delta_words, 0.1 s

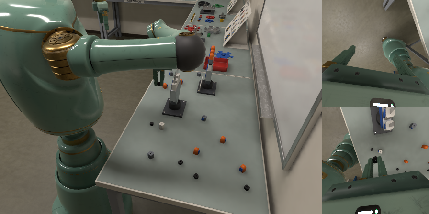R -8 495 802, 0 100 0, 98 0 -17, 14. L -315 407 1273, 0 100 0, 42 0 -91, 110. Base. Camera 711, 0 61 79, 100 0 0

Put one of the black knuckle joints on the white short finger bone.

R right 32 up 33 away 29 tipnear 1 cw 3 close 13 L right 0 B500500500
